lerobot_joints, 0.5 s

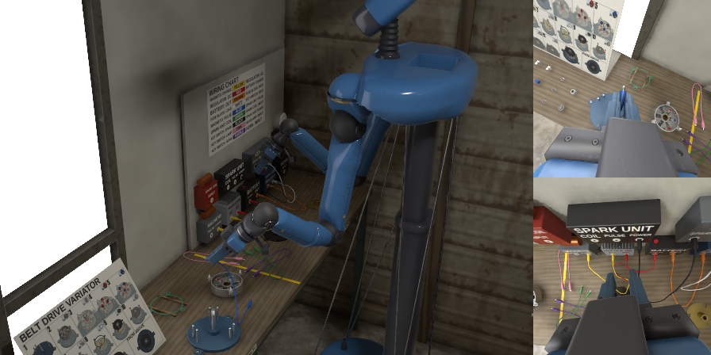R joints -15 9 122 -2 -98 3, 545 -104 269, 53 10 -84, 18 -98 0, 26. L joints 67 4 123 32 -93 -38, 362 576 273, 67 22 -71, 30 -95 -1, 11. Torso joints 788. Base. Camera -463 1941 1256, 39 -82 -41, -90 -43 1
{"right_j1.pos": -14.6, "right_j2.pos": 8.8, "right_j3.pos": 121.7, "right_j4.pos": -2.4, "right_j5.pos": -97.9, "right_j6.pos": 3.4, "right_grip.pos": 27, "left_j1.pos": 67.1, "left_j2.pos": 3.8, "left_j3.pos": 122.7, "left_j4.pos": 32.4, "left_j5.pos": -92.9, "left_j6.pos": -38.1, "left_grip.pos": 11, "t1.pos": 787.7, "forward.pos": 0.0, "left.pos": 0.0, "turn_left.pos": 0.0}

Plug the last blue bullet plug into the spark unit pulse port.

{"right_j1.pos": -13.8, "right_j2.pos": 8.6, "right_j3.pos": 122.2, "right_j4.pos": -0.2, "right_j5.pos": -98.0, "right_j6.pos": 8.8, "right_grip.pos": 42, "left_j1.pos": 69.2, "left_j2.pos": 3.7, "left_j3.pos": 125.2, "left_j4.pos": 39.0, "left_j5.pos": -92.0, "left_j6.pos": -39.2, "left_grip.pos": 0, "t1.pos": 787.7, "forward.pos": 0.0, "left.pos": 0.1, "turn_left.pos": 0.0}
